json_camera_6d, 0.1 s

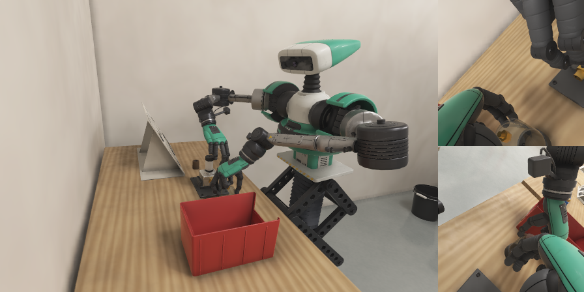R -1 52 988, -3 94 34, 52 31 -80, 40, tips 15 24 123, 24 78 125, 6 79 126, -10 40 66, -21 39 59. L 28 154 868, -4 94 33, 100 1 9, 47, tips 15 -13 124, 24 -74 126, 6 -75 125, -10 -43 56, -22 -42 51. Base. Camera 511, 4 -94 -33
{"right": {"position": [-0.001, 0.052, 0.988], "rotation": [0.856, -0.155, 0.492, 0.515, 0.307, -0.800], "gripper": 0.040, "thumb": [0.015, 0.024, 0.123], "index": [0.024, 0.078, 0.125], "middle": [0.006, 0.079, 0.126], "ring": [-0.010, 0.040, 0.066], "little": [-0.021, 0.039, 0.059]}, "left": {"position": [0.028, 0.154, 0.868], "rotation": [-0.078, -0.332, 0.940, 0.996, 0.010, 0.086], "gripper": 0.047, "thumb": [0.015, -0.013, 0.124], "index": [0.024, -0.074, 0.126], "middle": [0.006, -0.075, 0.125], "ring": [-0.010, -0.043, 0.056], "little": [-0.022, -0.042, 0.051]}, "base": [0.000, 0.000, 0.000]}

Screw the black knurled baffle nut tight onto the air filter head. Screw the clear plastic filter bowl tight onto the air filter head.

{"right": {"position": [-0.005, 0.054, 0.987], "rotation": [0.854, -0.157, 0.495, 0.519, 0.307, -0.798], "gripper": 0.058, "thumb": [0.006, 0.005, 0.123], "index": [0.024, 0.078, 0.125], "middle": [0.006, 0.079, 0.126], "ring": [-0.010, 0.040, 0.066], "little": [-0.021, 0.039, 0.059]}, "left": {"position": [0.026, 0.155, 0.869], "rotation": [-0.078, -0.332, 0.940, 0.996, 0.008, 0.085], "gripper": 0.032, "thumb": [0.016, -0.034, 0.121], "index": [0.023, -0.066, 0.124], "middle": [0.006, -0.065, 0.123], "ring": [-0.010, -0.042, 0.056], "little": [-0.022, -0.042, 0.051]}, "base": [0.000, 0.000, 0.000]}
